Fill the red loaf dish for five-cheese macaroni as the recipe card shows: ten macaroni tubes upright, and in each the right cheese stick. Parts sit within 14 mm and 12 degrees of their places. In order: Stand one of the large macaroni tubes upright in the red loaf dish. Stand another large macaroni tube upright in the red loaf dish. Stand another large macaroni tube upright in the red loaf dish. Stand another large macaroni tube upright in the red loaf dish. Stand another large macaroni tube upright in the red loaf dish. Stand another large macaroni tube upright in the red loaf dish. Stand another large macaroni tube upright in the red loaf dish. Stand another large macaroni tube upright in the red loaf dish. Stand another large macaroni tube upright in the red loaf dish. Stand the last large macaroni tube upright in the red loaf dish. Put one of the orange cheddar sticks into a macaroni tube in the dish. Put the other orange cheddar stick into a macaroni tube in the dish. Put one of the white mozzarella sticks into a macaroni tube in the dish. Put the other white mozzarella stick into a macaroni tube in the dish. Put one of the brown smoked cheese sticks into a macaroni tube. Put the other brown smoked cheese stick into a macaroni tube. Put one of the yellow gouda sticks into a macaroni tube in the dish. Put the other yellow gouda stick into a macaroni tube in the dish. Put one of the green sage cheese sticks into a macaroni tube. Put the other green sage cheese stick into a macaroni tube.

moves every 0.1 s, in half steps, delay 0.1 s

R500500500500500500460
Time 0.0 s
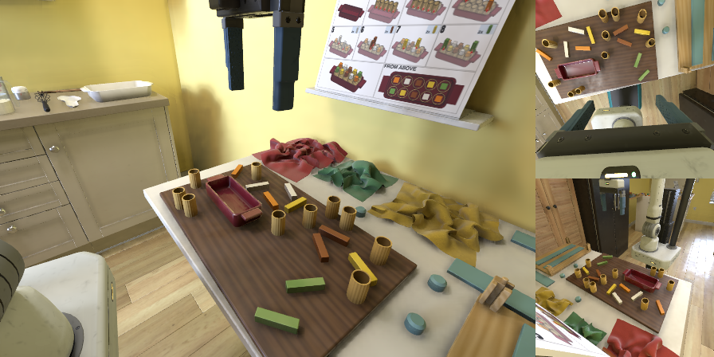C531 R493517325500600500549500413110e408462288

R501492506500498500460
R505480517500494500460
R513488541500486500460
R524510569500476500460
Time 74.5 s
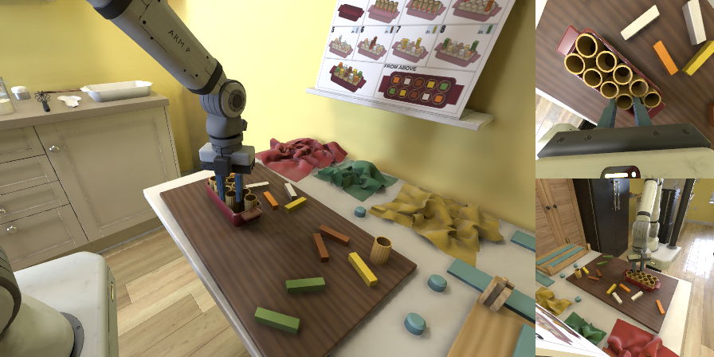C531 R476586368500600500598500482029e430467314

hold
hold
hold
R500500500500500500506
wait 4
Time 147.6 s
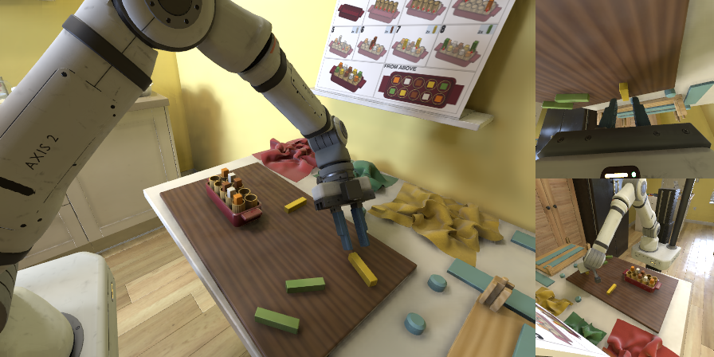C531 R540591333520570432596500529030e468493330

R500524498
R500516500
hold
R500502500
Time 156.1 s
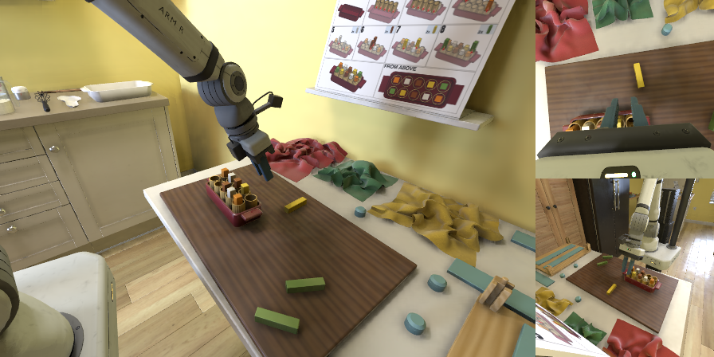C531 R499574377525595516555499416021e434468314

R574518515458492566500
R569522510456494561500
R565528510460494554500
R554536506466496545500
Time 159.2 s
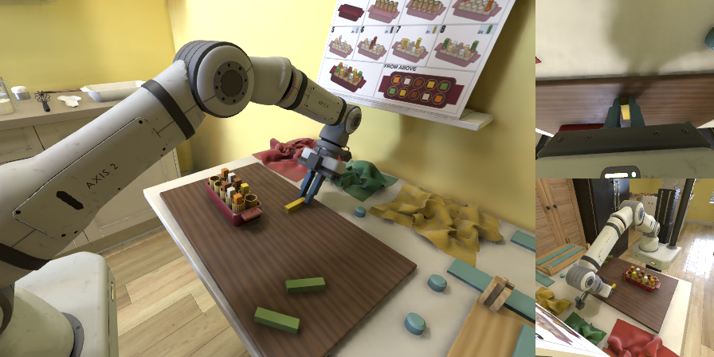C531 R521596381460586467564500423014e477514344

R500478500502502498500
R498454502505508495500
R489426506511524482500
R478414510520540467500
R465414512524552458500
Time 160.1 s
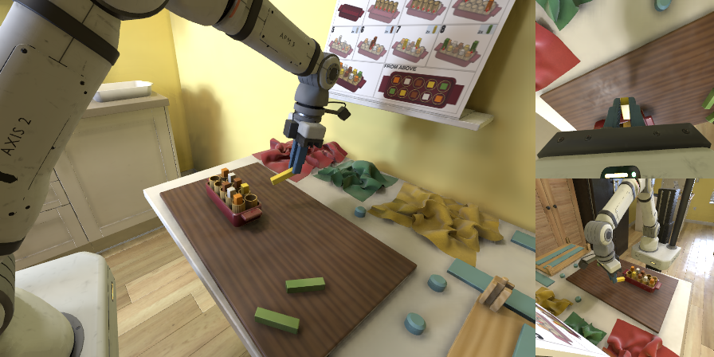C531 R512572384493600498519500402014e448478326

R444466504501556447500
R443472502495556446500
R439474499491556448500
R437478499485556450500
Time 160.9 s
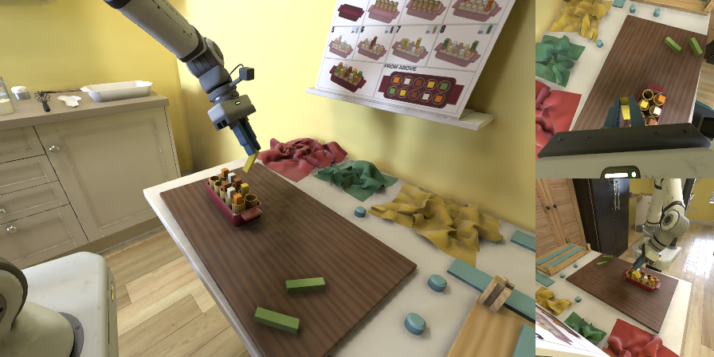C531 R488562384550581470449499414014e425471326

R424494494469546468500
R432500496474540477500
R441506498479532482500
R460510497484522489500
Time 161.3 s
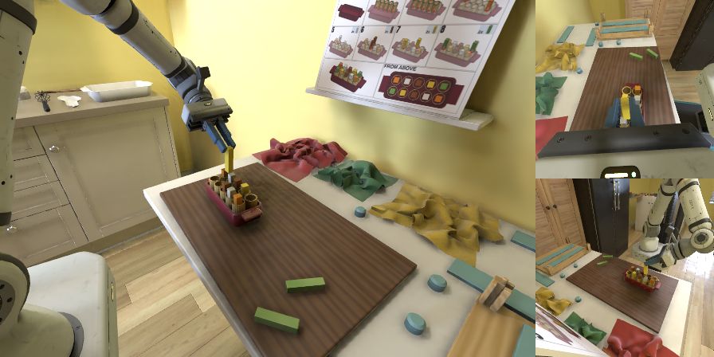C531 R472560383552558437422500437014e422479344

R476512498489514494500
R490508498
R496504499
hold
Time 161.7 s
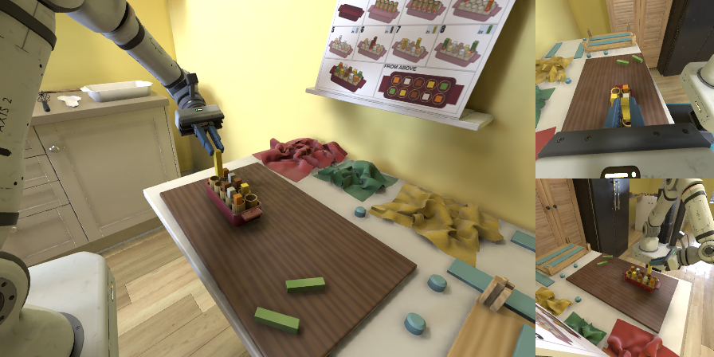C531 R467562383548551429417500444014e421482348

hold
hold
R500512500
R498524498
R498530498498500500500
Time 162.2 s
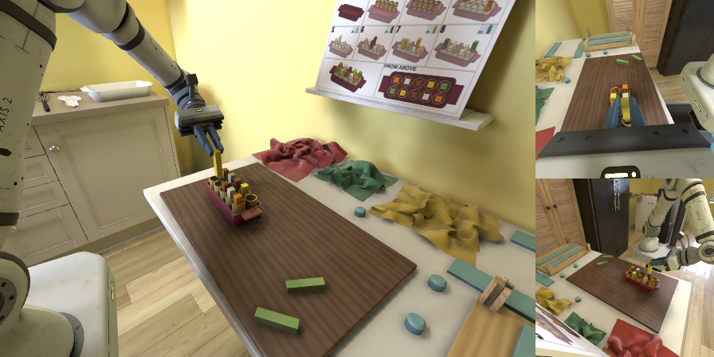C531 R467564383548552429417500444014e422483349

R498526500
R500528500
R500532500
R500538500
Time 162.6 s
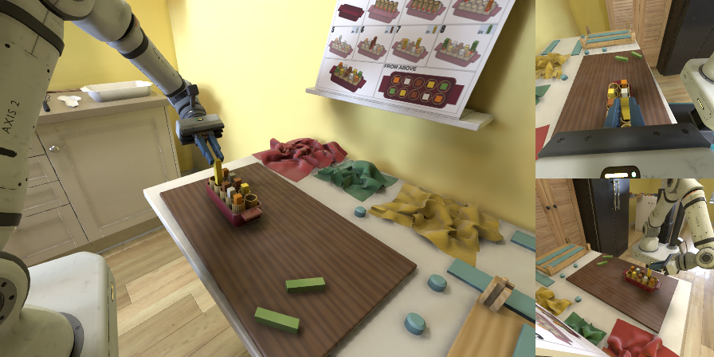C531 R467569383548551429417500444014e422484351

R500540500
R500538500
R500532500
R500524500
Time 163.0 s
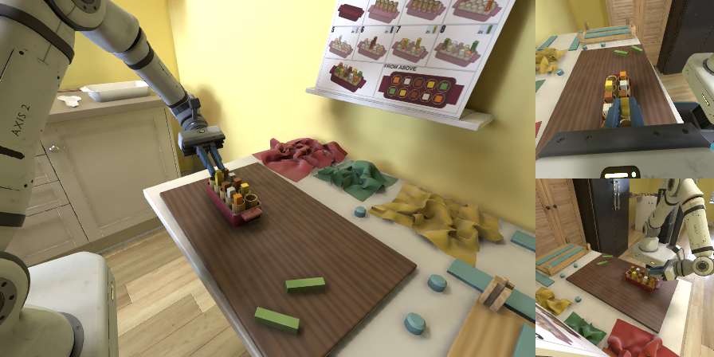C531 R467577383548551429417500444014e423488354

R500516500
R500510500
hold
R500502500
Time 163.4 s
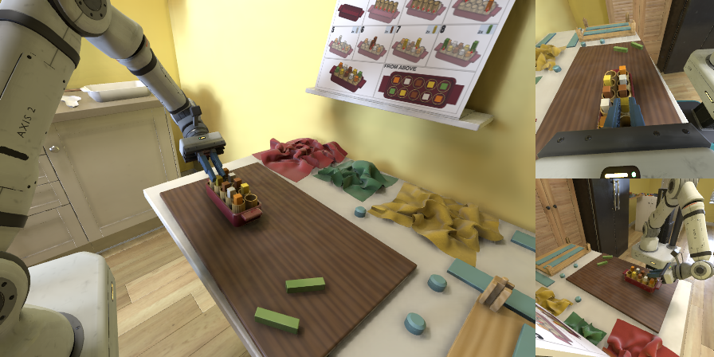C531 R467581383548551429417500444014e423489356

hold
hold
R500500500500500500515
R500500500500500500507
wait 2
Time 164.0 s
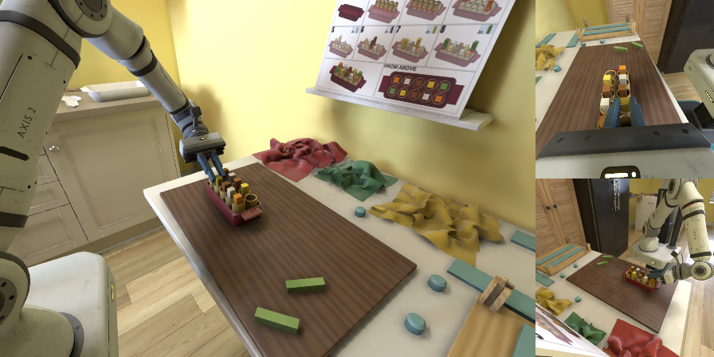C531 R467581383548551429417500444021e423489356

R500500500
hold
hold
hold
hold
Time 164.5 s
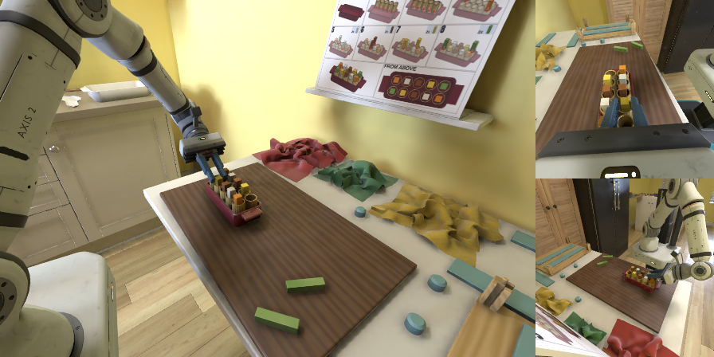C531 R467581383548551429417500444021e423489356

hold
R500484500
R503468496502498500500
R515462482511494506500
R535466466520488514500
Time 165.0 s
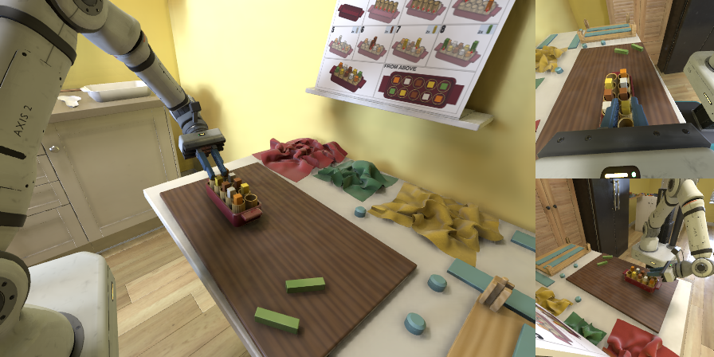C531 R468576382549553431418500442021e423486352

R559474442530478526500
R574484428539470533500
R575494422544464540500
R570500427543464544500
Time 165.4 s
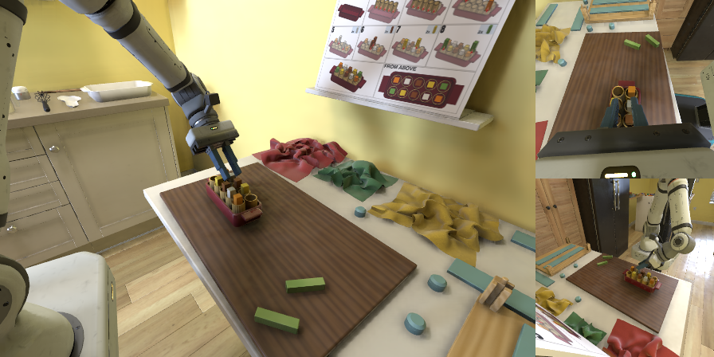C531 R479573371546574452428499430021e425474334

R563504432538464548500
R558504435536464549500
R553504441532466548500
R549504442528468548500
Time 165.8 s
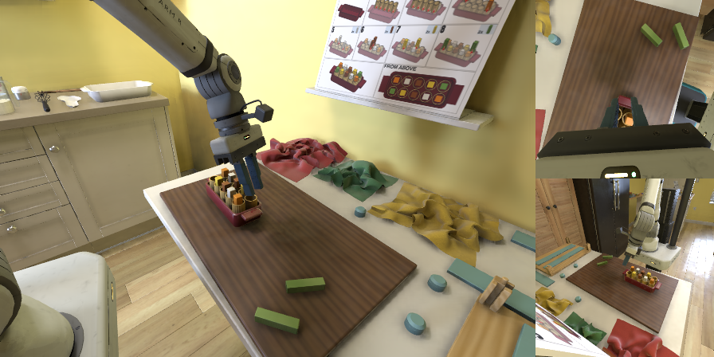C531 R493574355521597487450499413021e426465307

R549506442523466551500
R550508436521464555500
R553510432520462556500
R554512428518462558500
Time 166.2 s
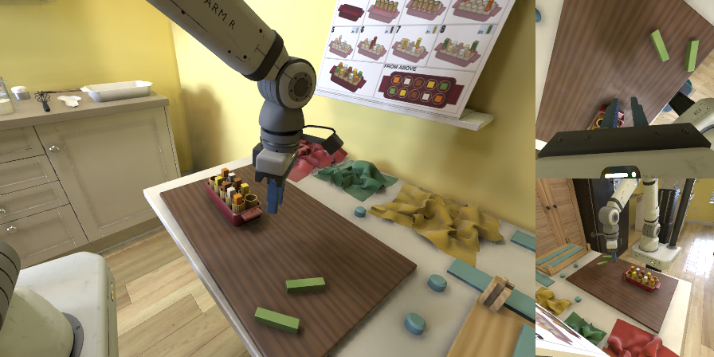C531 R502575344490599503469499405021e435467305

R555516422514462559500
R557520419508464558500
R555526422503468553500
R549532432500472547500
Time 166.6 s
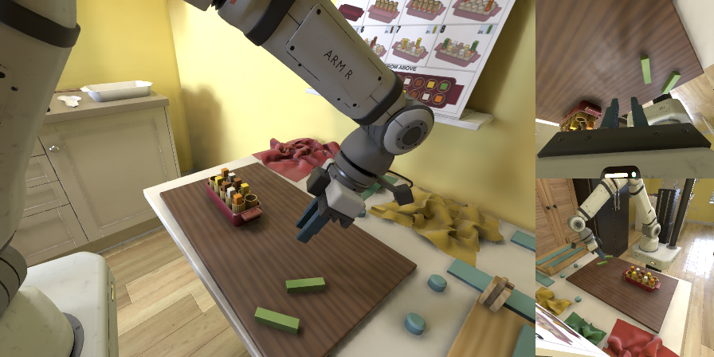C531 R515579326446584503496501400021e468483304

R536536448498478536500
R525538464497484526500
R512532480497490516500
R504522491499494508500
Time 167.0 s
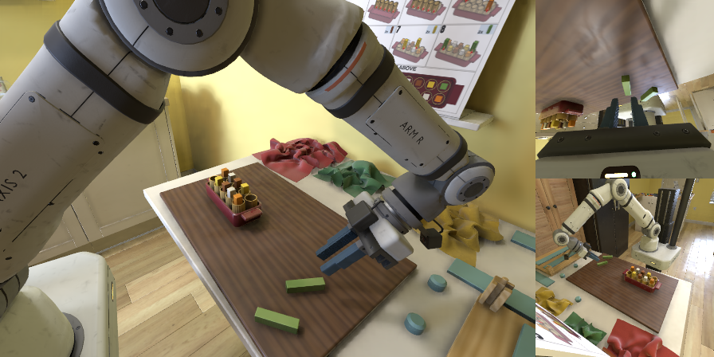C531 R520585318431573496507501400021e481494304

R500510498
hold
R500500500498498500500
hold
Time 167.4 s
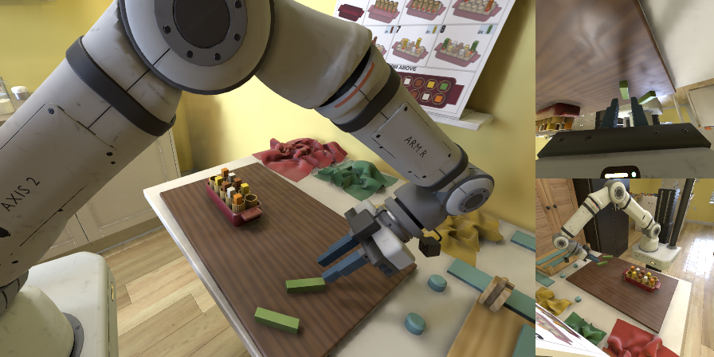C531 R521587318430571494509501400021e484498305

R500500500500500500500
hold
hold
R498514500500498500509
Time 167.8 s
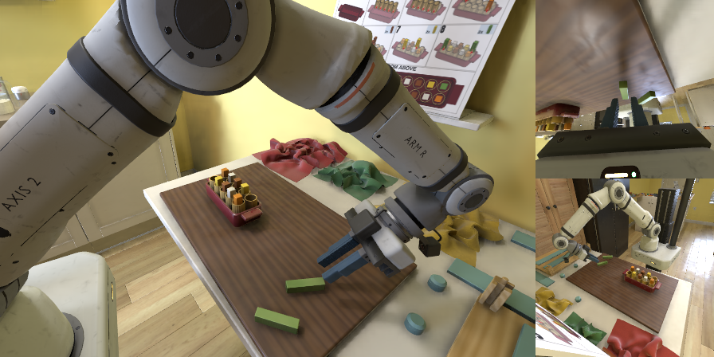C531 R521587318430571494510501400021e484498305

R496528499500496500500
R498536500
R500532500
R500524500
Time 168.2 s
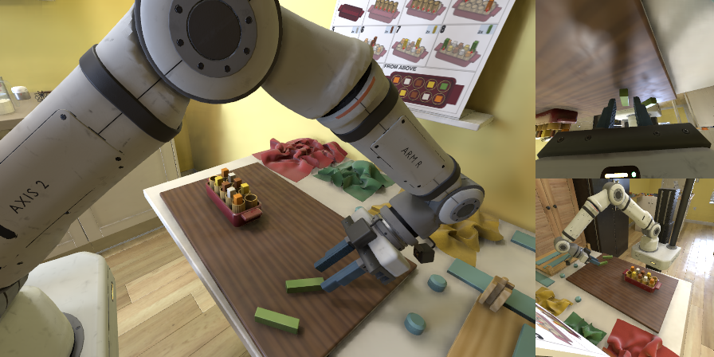C531 R520593318430571492511501401030e485499305

R500516500
hold
hold
hold
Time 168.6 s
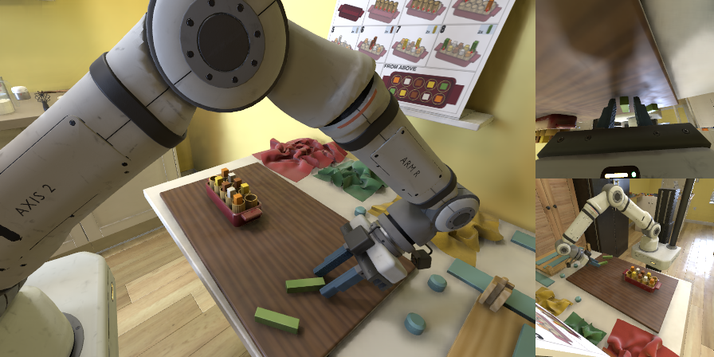C531 R520596318430571492511501401030e486501306

R500500500500500500482
hold
hold
hold
R498500500500500500495
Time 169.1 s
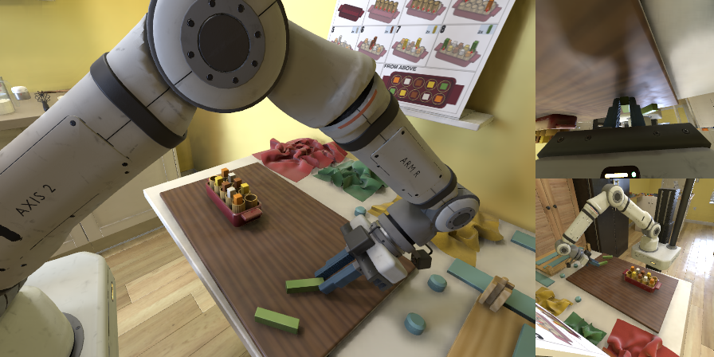C531 R520596318430571492511501401015e486501306

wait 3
R500478500
R499454504499504494500
R493422517500516476500
R486404532502530458500
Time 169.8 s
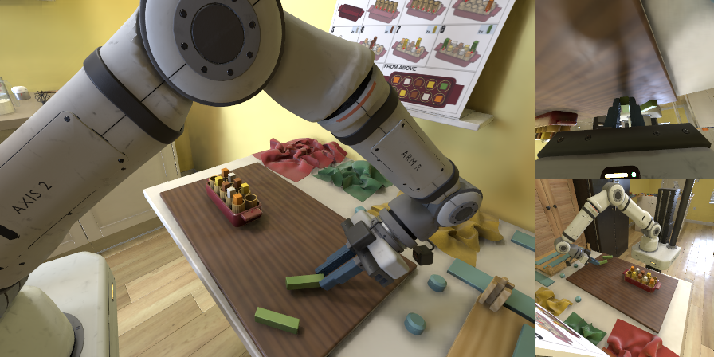C531 R520590318432573494509500400015e481495305

R475404550500538445500
R469422561495540440500
R463442569489542439500
R463452569487542439500
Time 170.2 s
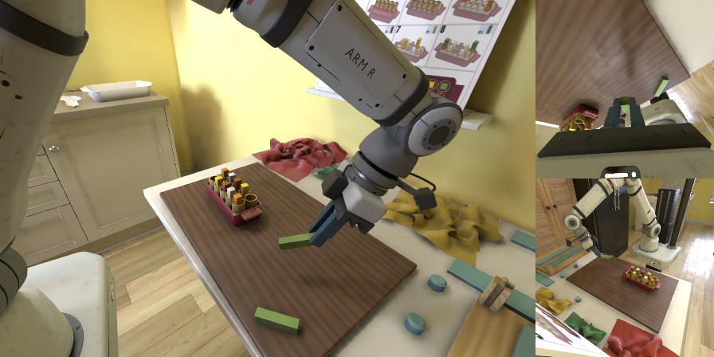C531 R516574327459591505487499401015e460477303

R461462568482542442500
R459468568478542443500
R458474566473542446500
R454478563471542448500
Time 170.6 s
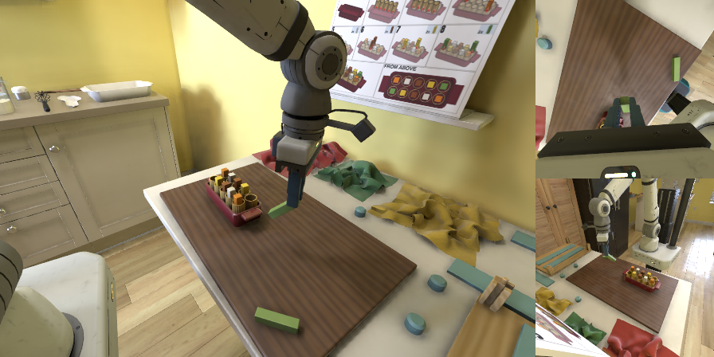C531 R508566341501600498458498409015e434466302

R451482566466542451500
R449484568464542453500
R449488568463538457500
R450494564466534463500
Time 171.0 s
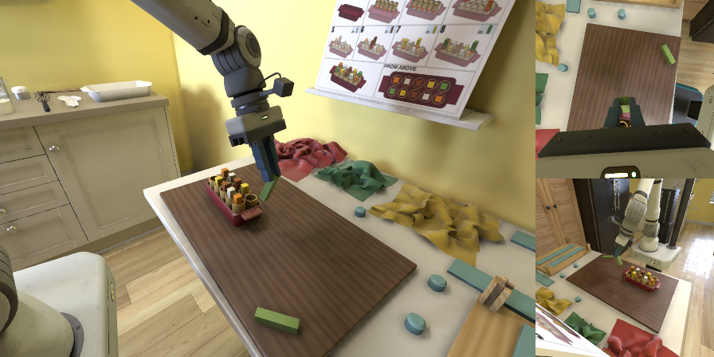C531 R498562354531590470434498425015e426465309

R453502557470528474500
R459508546477522482500
R473512528486514489500
R485512514491508492500
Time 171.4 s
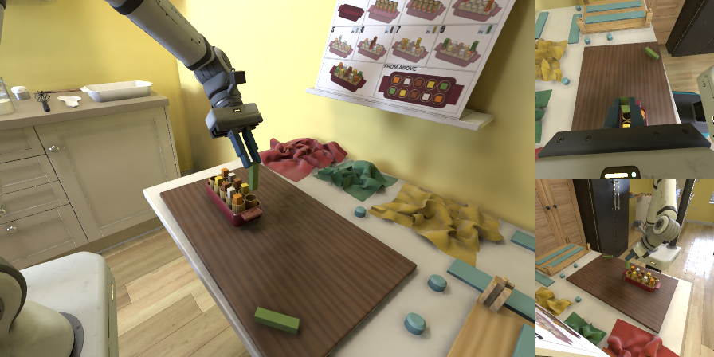C531 R489562366540574446420499440015e428471326

R495508505496504497500
hold
hold
hold
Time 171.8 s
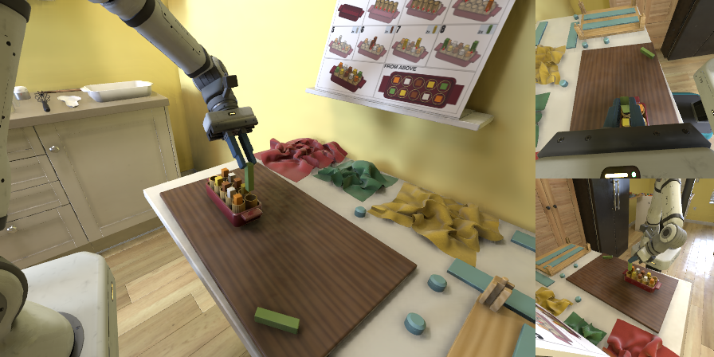C531 R487563368540570441418500443015e429473331

hold
R503508496
R503516494
R503522496
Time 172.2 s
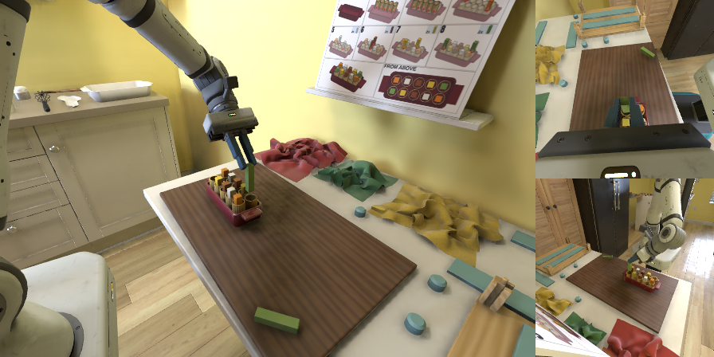C531 R487564368540571442418500443015e429473331

R500524498
R500528500
R500532500
R500538500
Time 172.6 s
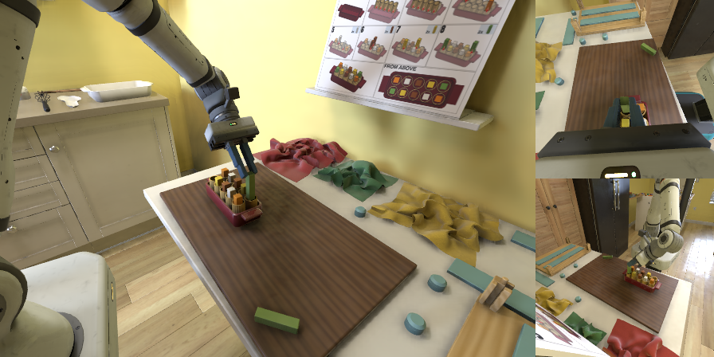C531 R488571368540571442418500443015e430475334

R500540500
R500538500
R500534500
R500524500
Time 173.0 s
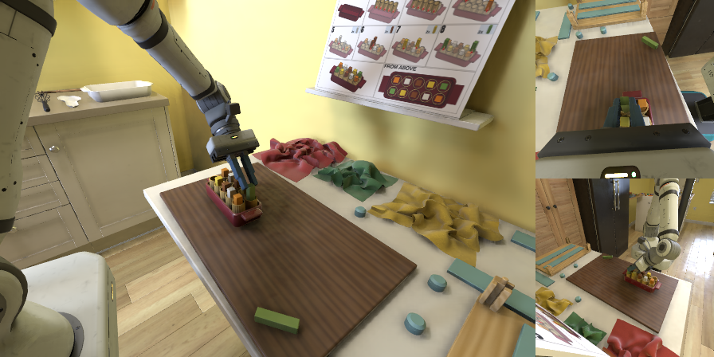C531 R488578367540570441418499443015e432477336

R500516500
R500508500
R500506500
hold
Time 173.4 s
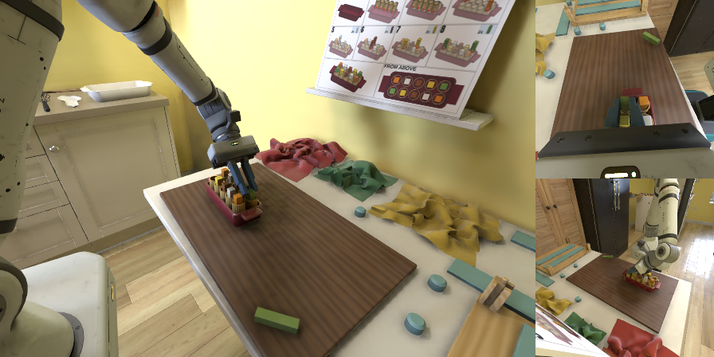C531 R488581368540571442418500443015e433478338

R498500500
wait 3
R500500500500500500514
R500500500500500500506
hold
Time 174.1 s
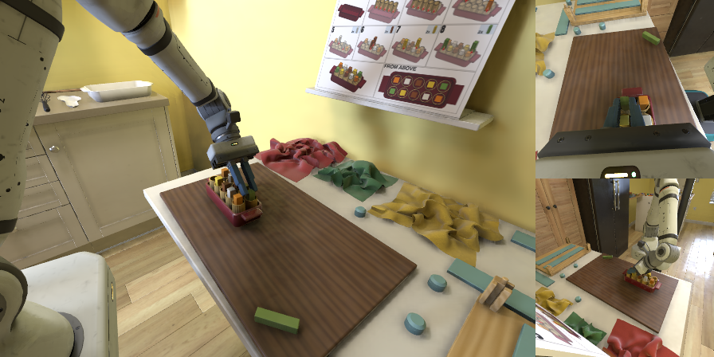C531 R487581368540571442418500443015e433478338

hold
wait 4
R500482500
R501466496502500500500
R509458475511494508500
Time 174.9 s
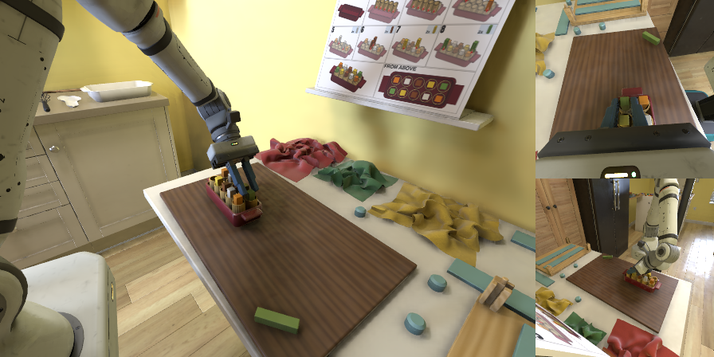C531 R488579368540571442418500443021e432477337

R519462449521488516500
R531472418536482527500
R534484400544478536500
R533494396549474545500
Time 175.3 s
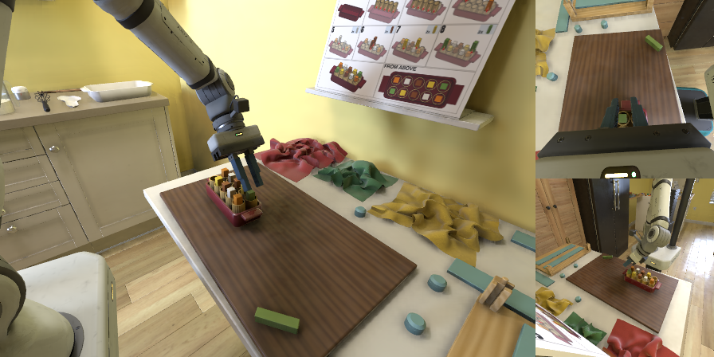C531 R491573359536582455422499437021e429470321

R529498404546474547500
R528502412544474547500
R526504413540474548500
R524508411539472552500
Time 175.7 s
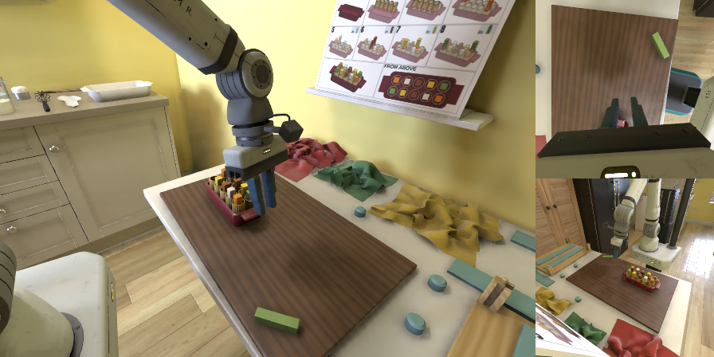C531 R498573336507600493436499423021e427464299

R523512409539470554500
R526516403536470557500
R526520401534472559500
R523530405527474554500
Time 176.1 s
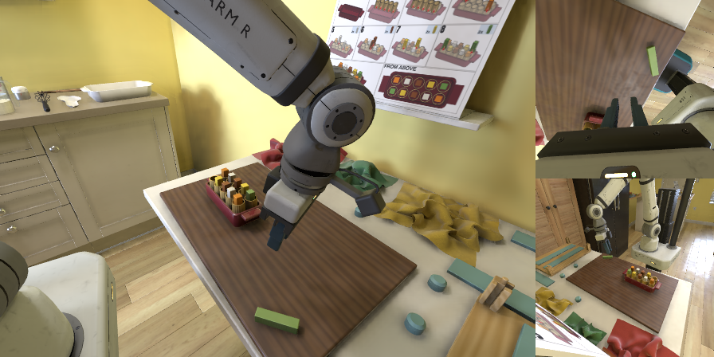C531 R503575317468593517453500412021e448470293

R520538414522478547500
R514542435514482537500
R510544457509488528500
R504536478503492517500
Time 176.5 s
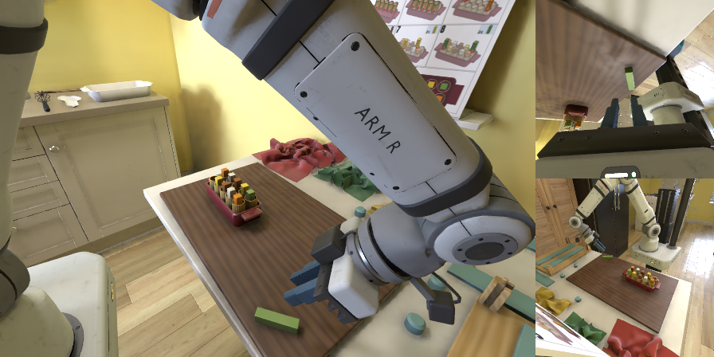C531 R506581302441577524464501407021e466480288

R500526490502494511500
R498512498
hold
hold
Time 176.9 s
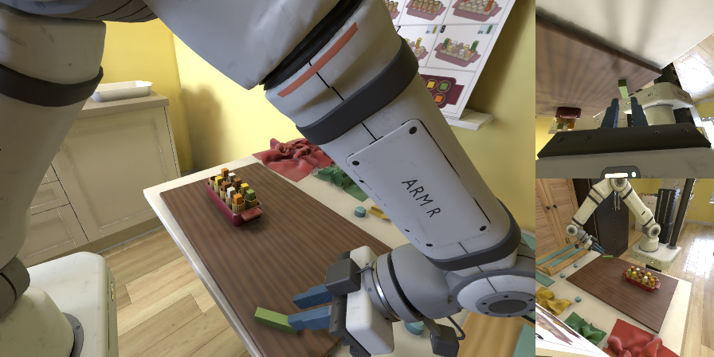C531 R507587299433570523468500405021e474486287

hold
hold
R502516500498498500510
R502532502498494500500
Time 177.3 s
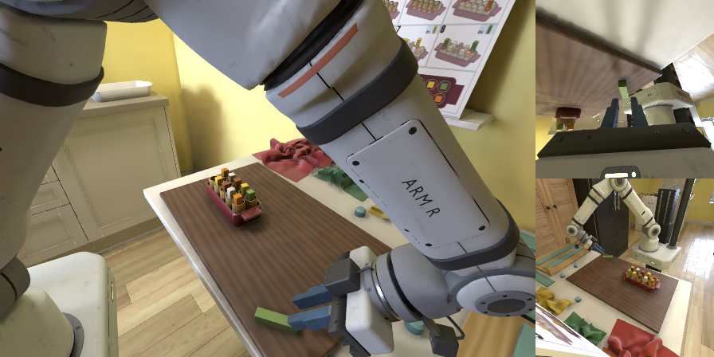C531 R507587299433571523468500405021e474486287

R502538502
R502532500
R500524498
R500516500
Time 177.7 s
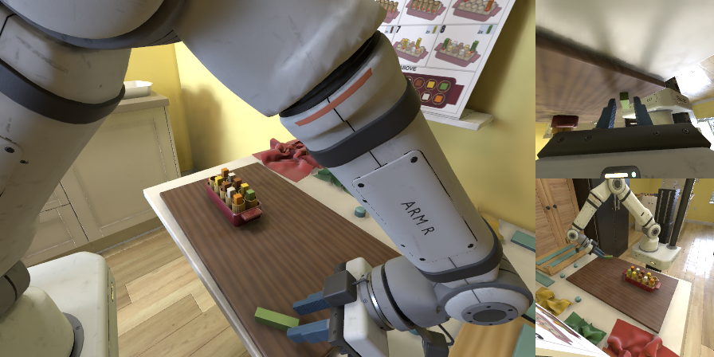C531 R507594300432571520471499404031e477489288

hold
R500502500
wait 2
R500500500500500500481
hold
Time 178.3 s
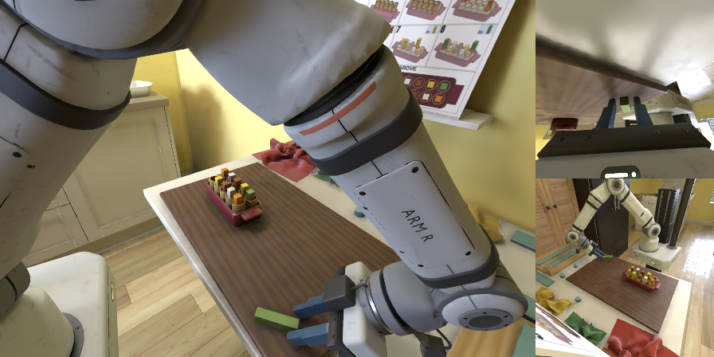C531 R507596300433571520471499404031e478490288

hold
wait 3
R498500500500500500496
hold
hold
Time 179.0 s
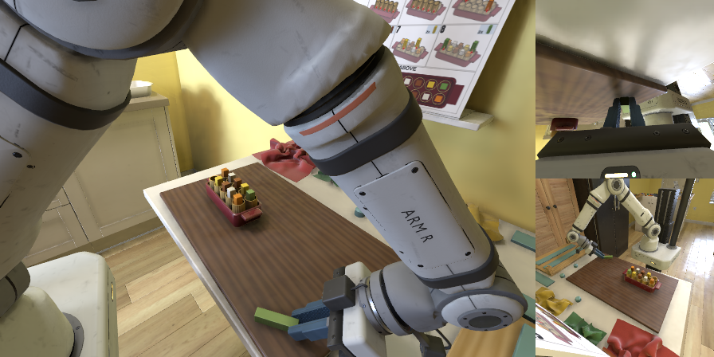C531 R507596300432571520471499404015e478490288

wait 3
R500478500
R500456502499498496500
R491424517497490483500
R477408537493482472500
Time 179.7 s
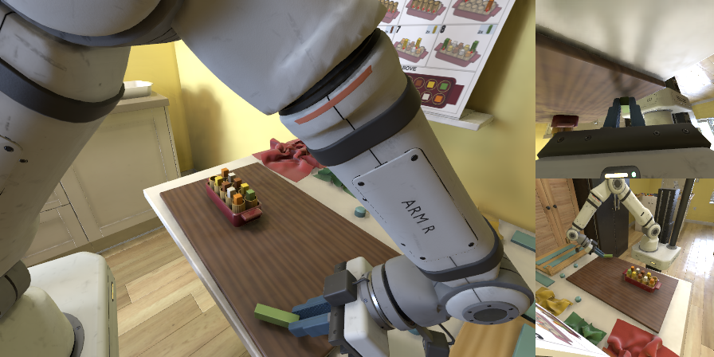C531 R507592300433572520471500404015e476488288

R464406563491476460500
R455422581492474454500
R448440596495470448500
R445452604496468442500
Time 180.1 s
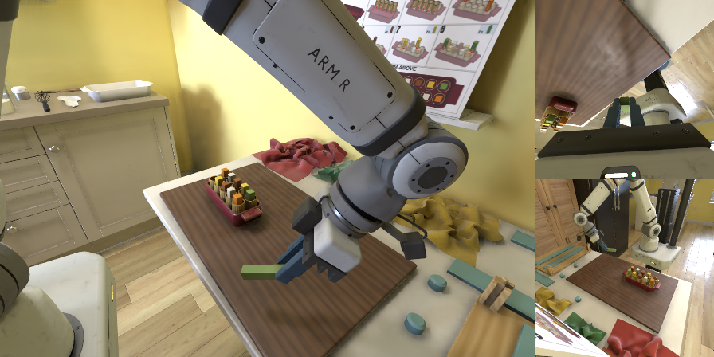C531 R500573313455589505488500401015e445469297

R444462608501466439500
R445468612505464438500
R447474616509464439500
R444478620513464437500
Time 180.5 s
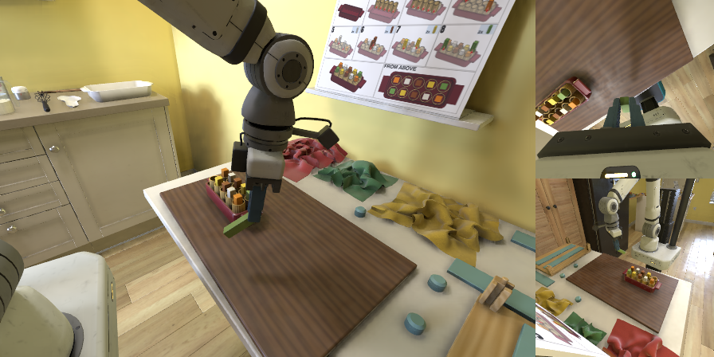C531 R490566333491600499510500401015e422463296

R444480622517464440500
R444484622518466442500
R444488622522468447500
R442492622523470451500
